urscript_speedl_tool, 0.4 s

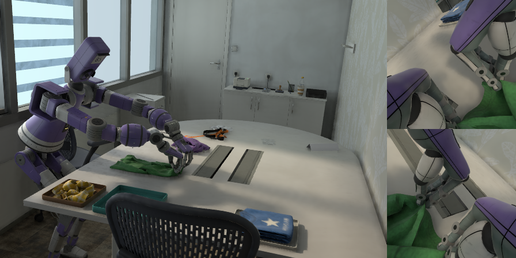R -51 739 1930, 7 100 1, 96 -7 26, 0, tips 14 47 123, 27 49 125, 4 44 124, -13 47 121. L -9 740 2016, 6 100 -5, -76 7 65, 0, tips 14 -37 125, 19 -51 126, 4 -49 125, -12 -47 122. Base. Camera 782, 1 26 97, 100 -6 0

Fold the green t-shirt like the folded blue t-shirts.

speedl(in_tool([0.009, -0.014, -0.045, -0.03, 0.00, 0.00]), a=5) # right
rq_move(255) # right
set_thumb([0.000, 0.000, 0.000]) # right
set_index([0.000, 0.000, 0.000]) # right
set_middle([0.000, 0.000, 0.000]) # right
set_ring([0.000, 0.000, 0.000]) # right
speedl(in_tool([-0.001, 0.020, -0.048, 0.04, 0.00, 0.05]), a=5) # left
rq_move(254) # left
set_thumb([0.000, 0.000, 0.000]) # left
set_index([0.000, 0.000, 0.000]) # left
set_middle([0.000, 0.000, 0.000]) # left
set_ring([0.000, 0.000, 0.000]) # left
set_base([0.000, 0.000, 0.000])
